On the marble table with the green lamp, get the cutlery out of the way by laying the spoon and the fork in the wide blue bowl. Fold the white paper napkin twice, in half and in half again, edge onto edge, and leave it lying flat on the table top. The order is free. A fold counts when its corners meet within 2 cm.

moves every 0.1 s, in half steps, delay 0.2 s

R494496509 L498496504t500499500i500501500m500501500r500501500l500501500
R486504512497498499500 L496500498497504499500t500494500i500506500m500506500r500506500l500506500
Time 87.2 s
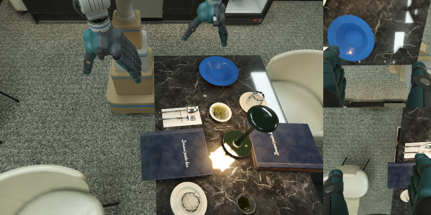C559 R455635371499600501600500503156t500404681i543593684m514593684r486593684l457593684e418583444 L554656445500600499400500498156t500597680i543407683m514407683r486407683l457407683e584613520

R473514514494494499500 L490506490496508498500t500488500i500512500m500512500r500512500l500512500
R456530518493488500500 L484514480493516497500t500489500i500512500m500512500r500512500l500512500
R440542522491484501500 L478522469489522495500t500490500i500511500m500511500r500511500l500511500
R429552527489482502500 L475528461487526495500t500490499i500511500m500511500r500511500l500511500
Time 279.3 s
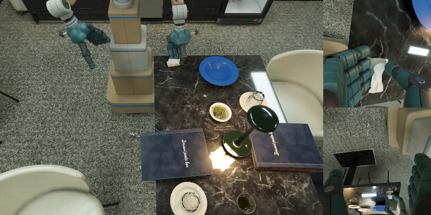C559 R413689451537593496512499599156t500404681i543593684m514593684r486593684l457593684e391630535 L531714464509594467527466410030t500531680i543475683m514475683r486475683l457475683e514625564

Lt500485495i500506499m500506499r500506499l500506499
Lt500490497i500505499m500505499r500505499l500505499
Lt500494499i500504500m500504500r500504500l500504500
Lt500499501
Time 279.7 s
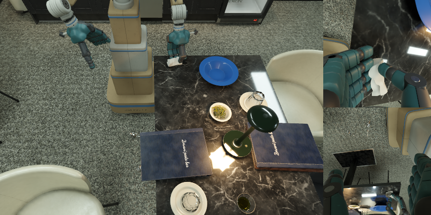C559 R413689451537593496512499599156t500404681i543593684m514593684r486593684l457593684e391630535 L530715465510594467527465410006t500514675i543482681m514482681r486482681l457482681e513625565

Lt500503503i500501501m500501501r500501501l500501501
Lt500505503i500499501m500499501r500499501l500499501
Lt500507503i500499501m500499501r500499501
L501496497t500506503i500499501m500499501r500499501l500499501
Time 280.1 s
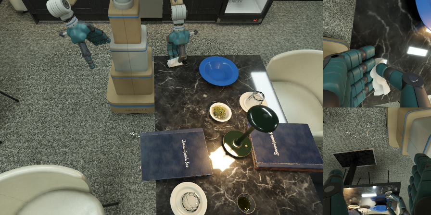C559 R413688451537593496512499599156t500404681i543593684m514593684r486593684l457593684e391630535 L530715465510594467527465410000t500511675i543485682m514485682r486485682l457485682e512625565

L501496494t500505502i500498501m500498501r500498501l500498501
L501496494t500506502i500496501m500496501r500496501l500496501
L501496494501500502500t500509502i500494501m500494501r500494501l500494501
L503498493507500503500t500512502i500491501m500491501r500491501l500491501
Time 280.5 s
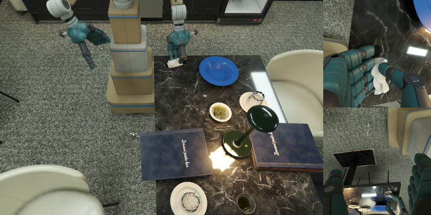C559 R413688451537593496512499599156t500404681i543593684m514593684r486593684l457593684e391630535 L531714464510594466527465410007t500517678i543484683m514484683r486484683l457484683e513625564

L504500492511500502500t500508502i500495501m500495501r500494501l500494501
L502500492514500503500t500509501i500492501m500491501r500490501l500490501
L503502493514500503500t500505500i500495500
L503502493515500504500t500508500i500492500m500489500r500488500l500488500
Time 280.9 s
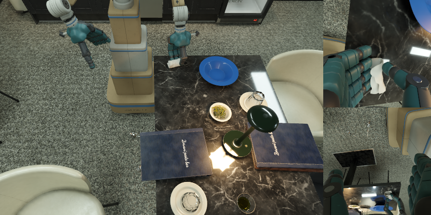C559 R413688451537593496512499599156t500404681i543593684m514593684r486593684l457593684e391630535 L531714462508596472527470408023t500526680i543477683m514477683r486477683l457477683e515626560

L502500496519500506500t500504500i500497500m500493500r500492500l500492500
L501490497525500507500t500507500i500494500m500489500r500488500l500488500
L495484496525500507500t500505500i500498500m500494500l500493500
L481486494515500504500t500506500i500497500m500496500r500494500
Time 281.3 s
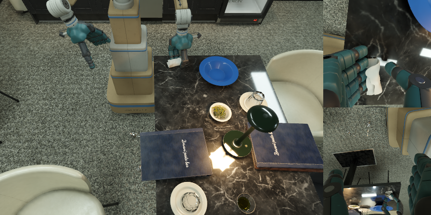C559 R413689451537593496512499599156t500404681i543593684m514593684r486593684l457593684e391630535 L532714461504599484528484405038t500532680i543468683m514468683r486468683l457468683e520627552

L469494494508500502500m500499500r500499500l500499500
L463496492
L464496491503500501500t500503500
L465498492t500502500
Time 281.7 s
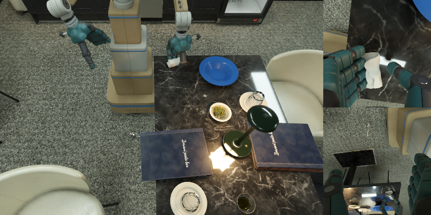C559 R413688451537593496512499599156t500404681i543593684m514593684r486593684l457593684e391630536 L527712459501600495529494404049t500538680i543463683m514463683r486463683l457463683e520628544

L466496489
L466496489503500501500
L473500492t500501500i500499500
L483506497497500499500
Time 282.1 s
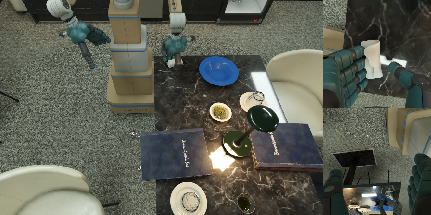C559 R413688451537593496512499599156t500404681i543593684m514593684r486593684l457593684e391630536 L520712457501600496529496404051t500540680i543463683m514463683r486463683l457463683e514629541

L496510501492500498500t500499500i500501500m500501500r500501500l500501500
L499512503491500497500t500499500
L499508503493500497500
L500502500
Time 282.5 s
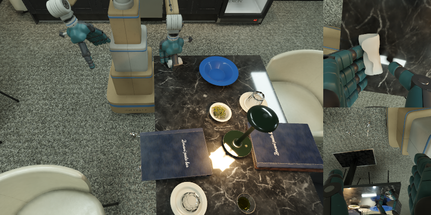C559 R413689451537593496512499599156t500404681i543593684m514593684r486593684l457593684e391630536 L517714456502600494529493404050t500540680i543463683m514463683r486463683l457463683e510630541

L500502500497500499500
hold
hold
hold
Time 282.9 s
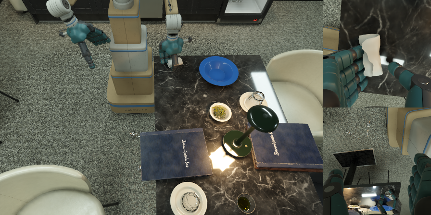C559 R413689451537593496512499599156t500404681i543593684m514593684r486593684l457593684e391630536 L517715456502600492528491405049t500539680i543464683m514464683r486464683l457464683e509630542

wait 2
L497490507496500498500
L496478515493500497500
L493464522488500496500
L495454525485500496500
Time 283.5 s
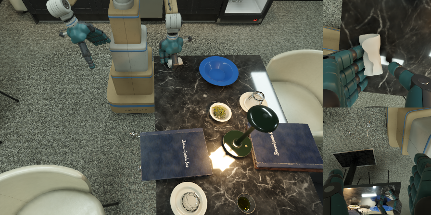C559 R413689451537593496512499599156t500404681i543593684m514593684r486593684l457593684e391630535 L517714457503599490528490405049t500539680i543464683m514464683r486464683l457464683e509630543

L510446515494500499500
L528448498507500503500
L539464473511500502500
L544484458509500503500
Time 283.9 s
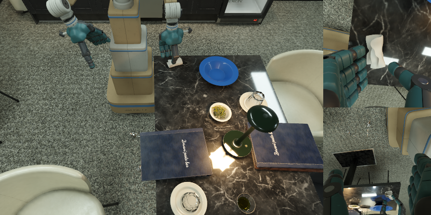C559 R413688451537593496512499599156t500404681i543593684m514593684r486593684l457593684e391630536 L518704460504599485528484405049t500539680i543464683m514464683r486464683l457464683e506628553

L538500459507500503500
L525510473
L509516492
L499520506500500500500
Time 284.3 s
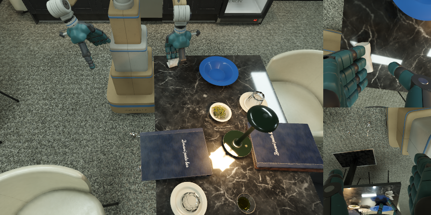C559 R414689450537593496512499599156t500404681i543593684m514593684r486593684l457593684e391630535 L527702452502600491528491405049t500539680i543464683m514464683r486464683l457464683e519629542

L495522511
L495522511
L496522512
L496520512
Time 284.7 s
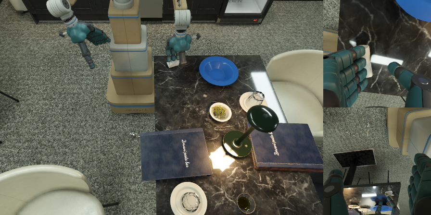C559 R413688451537593496512499599156t500404681i543593684m514593684r486593684l457593684e391630536 L527707453502600491528491405049t500539680i543464683m514464683r486464683l457464683e520629540

L495518511
L496516508
L497508507
L498500504
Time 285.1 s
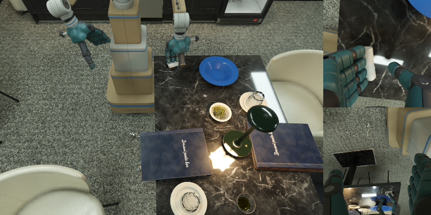C559 R413688451537593496512499599156t500404681i543593684m514593684r486593684l457593684e391630536 L526712455502600491528491405049t500539680i543464683m514464683r486464683l457464683e518629541

hold
hold
L499484498
L501470497
L502462496
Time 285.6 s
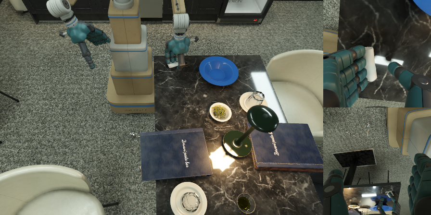C559 R413688451537593496512499599156t500404681i543593684m514593684r486593684l457593684e391630536 L526713455502600491528491405049t500539680i543464683m514464683r486464683l457464683e518629542

L502462492
L503472483
L507488478
L504508485
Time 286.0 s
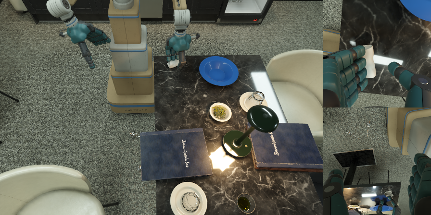C559 R413688451537593496512499599156t500404681i543593684m514593684r486593684l457593684e391630536 L527707454502600491528491405049t500539680i543464683m514464683r486464683l457464683e519629542

L499520496
L498522504
L497520507
L497520507
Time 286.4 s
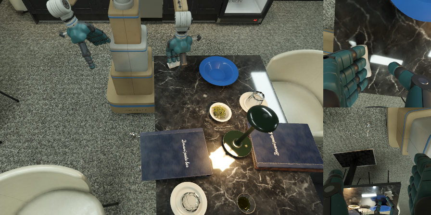C559 R413689450537593496512499599156t500404681i543593684m514593684r486593684l457593684e391630536 L528708450502600492528491404049t500539680i543464683m514464683r486464683l457464683e520629538

L497520507
L498518504
L498516504
hold
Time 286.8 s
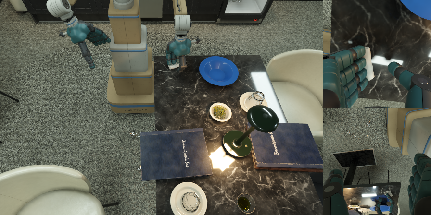C559 R413688451537593496512499599156t500404681i543593684m514593684r486593684l457593684e391630536 L527713451502600491528491405049t500539680i543464683m514464683r486464683l457464683e519629538

hold
hold
L498496501497498499500
L500482500497496499500m500499501r500499501l500499501
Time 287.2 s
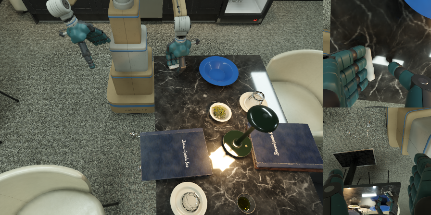C559 R413689451537593496512499599156t500404681i543593684m514593684r486593684l457593684e391630535 L527714451502600492528492404048t500539680i543465683m514465683r486465683l457465683e520629537

L502470499497494499500
L503460498499492498500
L506464491
L507476483
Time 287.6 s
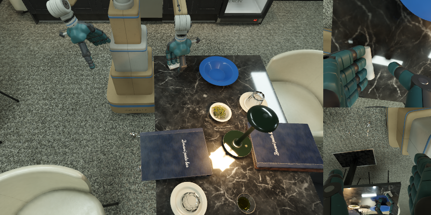C559 R413689450537593496512499599156t500404681i543593684m514593684r486593684l457593684e391630536 L528711451502600492531491405049t500539680i543464684m514464684r486464684l457464684e520629538

L506496484500498500500
L502514492
L498522501
L496520505
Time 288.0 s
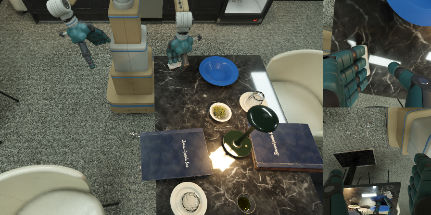C559 R413688451537593496512499599156t500404681i543593684m514593684r486593684l457593684e391630536 L529707448503600492533491406050t500539680i543464684m514464684r486464684l457464684e522628536

L496518508
L497516507
L498516504
L497514502
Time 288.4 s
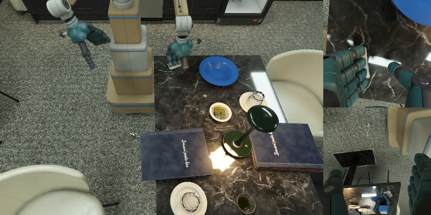C559 R413688451537593496512499599156t500404681i543593684m514593684r486593684l457593684e391630536 L529712448503600492534491406050t500539680i543464684m514464684r486464684l457464684e521629535

L498510504
hold
hold
L499498503m500499500r500499500l500499500
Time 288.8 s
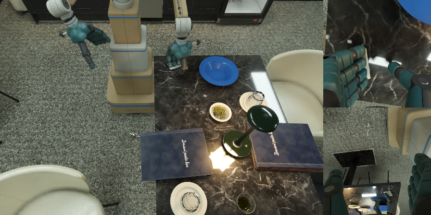C559 R413688451537593496512499599156t500404681i543593684m514593684r486593684l457593684e391630536 L529714449503600492533492406049t500539680i543464684m514464684r486464684l457464684e521629534

L498484504
L497472507
L495462511
L491462526503500501500
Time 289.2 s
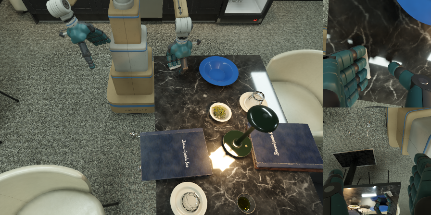C559 R413689450537593496512499599156t500404681i543593684m514593684r486593684l457593684e391630535 L529713449502600493533492406049t500539680i543464683m514464683r486464683l457464683e521629535

L484466540507500503500
L481468547509500503500
L480470545508500502500
L483476539507500503500
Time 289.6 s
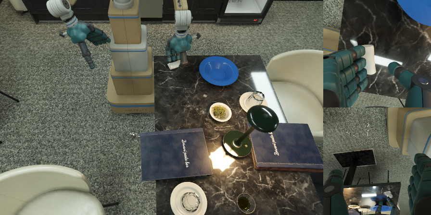C559 R413688451537593496512499599156t500404681i543593684m514593684r486593684l457593684e391630536 L527706454502600494534494406049t500539680i543464683m514464683r486464683l457464683e520629540

L488482528505500504500
L494488516
hold
L498498504502500499500
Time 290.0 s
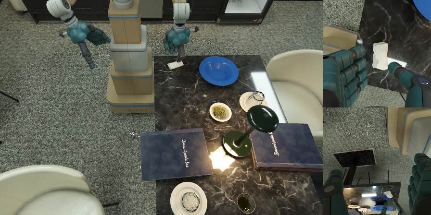C559 R413688451537593496512499599156t500404681i543593684m514593684r486593684l457593684e391630536 L524701462500600499534499406049t500539680i543464683m514464683r486464683l457464683e518628546

hold
hold
L505498487497500499500
L511502470494500499500
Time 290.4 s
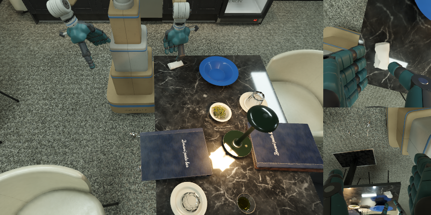C559 R413689451537593496512499599156t500404681i543593684m514593684r486593684l457593684e391630536 L524701463500600500534500406049t500539680i543464683m514464683r486464683l457464683e518628546

L518506456493500497500
L522508448492500496500
L522510448491500497500
L518514456492500498500
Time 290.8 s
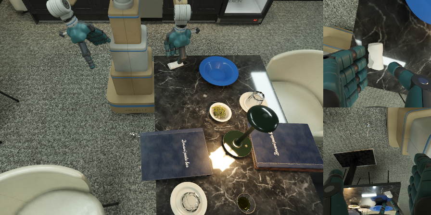C559 R413688451537593496512499599156t500404681i543593684m514593684r486593684l457593684e391630536 L526702457501600497534497406049t500539680i543464683m514464683r486464683l457464683e520628542

L511522470
L506526484
L501524497499500498500
L496516505
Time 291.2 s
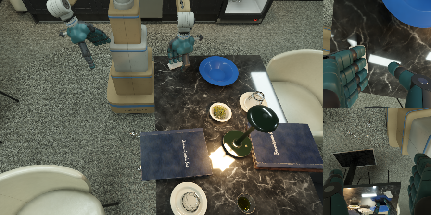C559 R413688451537593496512499599156t500404681i543593684m514593684r486593684l457593684e391630536 L530706446502600492534492406049t500539680i543464683m514464683r486464683l457464683e523628534

L494514509
L495512511
L495512511
L495512511
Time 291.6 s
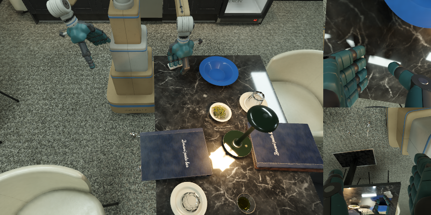C559 R413688451537593496512499599156t500404681i543593684m514593684r486593684l457593684e391630536 L530711446503600492534492406049t500539680i543464683m514464683r486464683l457464683e522628533

L496512508
L496510505
L498510504
hold
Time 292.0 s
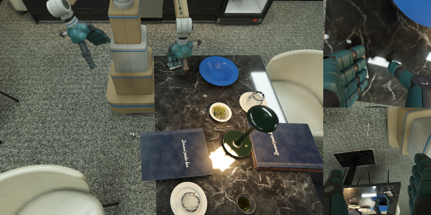C559 R413688451537593496512499599156t500404681i543593684m514593684r486593684l457593684e391630536 L530714448503600492533491406049t500539680i543464683m514464683r486464683l457464683e521628534

L498508504
hold
L498506504
L498496504
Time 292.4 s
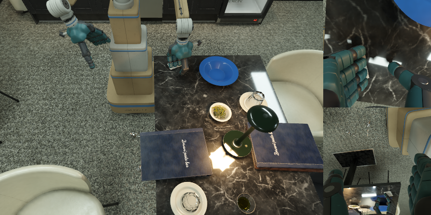C559 R413689451537593496512499599156t500404681i543593684m514593684r486593684l457593684e391630535 L530714448502600493533492406048t500539680i543465683m514465683r486465683l457465683e522628533

L497484507m500498501r500498501l500498501
L497470507
L495462511m500499500l500500501
L491462526503500501500m500501500r500501500l500501500
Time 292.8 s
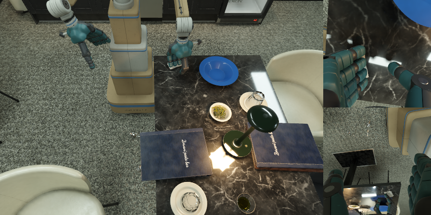C559 R413689450537593496512499599156t500404681i543593684m514593684r486593684l457593684e391630536 L530712448502600492534492406050t500539680i543464684m514464684r486464684l457464684e522628534

L484466540507500503500
L480468545508500502500
L480470545509500503500
L485476537
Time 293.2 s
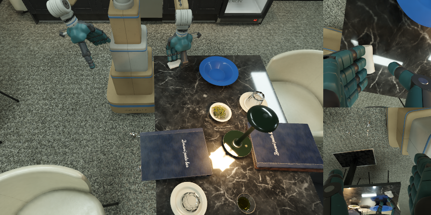C559 R413688451537593496512499599156t500404681i543593684m514593684r486593684l457593684e391630536 L527705455502600495534494406049t500539680i543464684m514464684r486464684l457464684e521628540

L489482530506500501500
L493490517
L496494505
L498496501501500502500
